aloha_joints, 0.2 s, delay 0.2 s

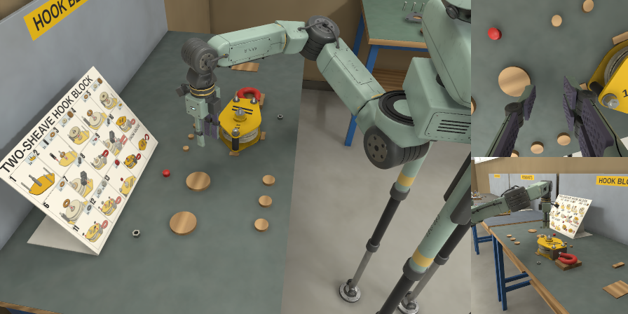R joints 58 109 -82 101 -69 95 69, 711 -38 954, 0 0 -100, -40 -92 1, 37. Torso joints 618. Base. Camera 483 713 1603, 14 -72 -68, -98 -18 0
[1.008, 1.908, -1.424, 1.758, -1.210, 1.651, 1.198, 0.31, 0.618, 0.000, 0.000, 0.000]

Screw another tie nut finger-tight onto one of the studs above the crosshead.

[0.773, 1.876, -1.470, 1.642, -1.254, 1.644, 0.998, 0.31, 0.618, 0.000, 0.000, 0.000]
